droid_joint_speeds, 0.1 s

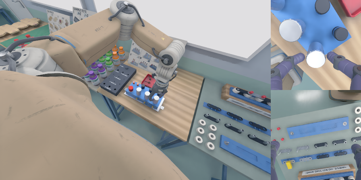R joints 132 2 136 76 52 51 102, 452 -433 275, 0 0 -100, 0 100 0, 126, tips 0 -74 146, 0 74 147. L joints 95 18 -112 99 -69 1 -31, 370 163 66, 0 0 -100, 92 -38 0, 39, tips 0 28 146, 0 -28 146. Torso joints 609. Base. Head 44 55. Camera 69 49 577, 41 40 -82, 70 -72 0

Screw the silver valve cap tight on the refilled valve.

[0.00, 0.00, 0.00, 0.00, 0.00, 0.00, 0.00, 0.00, 0.000, 0.000, 0.000, 0.000, 0.000, 0.000, 0.00, 0.00, 0.00, 0.00, 0.00, 0.00, 0.00, 0.69, 0.000, 0.000, 0.000, 0.000, 0.000, 0.000, 0.000, 0.000, 0.000, 0.00, 0.00, 0.00]
